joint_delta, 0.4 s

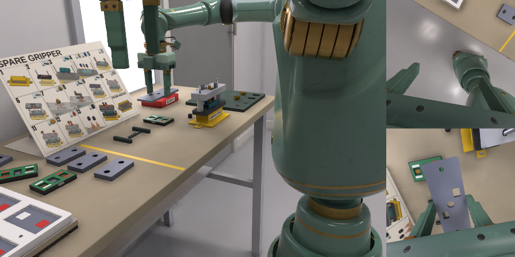R joints 98 40 -92 98 -125 105 -50, 518 -192 118, 1 -1 -100, -96 26 -1, 55. L joints 16 131 11 125 162 -96 62, 338 334 323, 0 0 -100, 0 -100 0, 110. Torso joints 285. Base. Camera 118 826 400, 26 -90 -35, -96 -26 -4

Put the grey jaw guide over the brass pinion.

R557658503668522554483492 L500500500501500500500500 B500500500
